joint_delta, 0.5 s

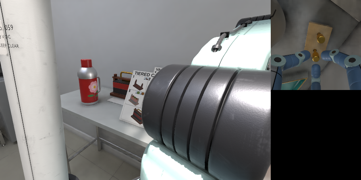R joints 31 61 51 6 61 -20, 594 -353 917, 7 0 -100, 97 -24 7, 23, tips 0 -20 146, 17 10 145, -16 9 145. Torso joints 315. Base. Camera -167 47 1238, 91 25 -32, 28 -96 3

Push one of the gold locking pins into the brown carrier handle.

R500505501501493499493t500505501i497498501m503498501 B500500500
